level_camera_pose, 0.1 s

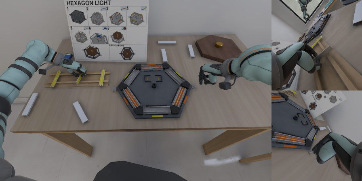R 258 406 329, 0 100 0, -40 0 92, 0, tips 18 37 67, 15 40 104, 5 37 62. L -290 478 442, 20 98 0, -98 20 1, 0, tips 14 -30 90, 16 -44 91, 5 -37 61. Base. Head 12 46. Camera 494, -2 81 59, 100 3 0
R565601332500600500460500592000t500500500i500500500m500500500 L428620361520598500402520501000t500500500i500500500m500500500 B500500500 E500500

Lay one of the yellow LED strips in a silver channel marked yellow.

Rt501501500m500499500 L427620361526596500404526501000t500499500i500502500m500500501
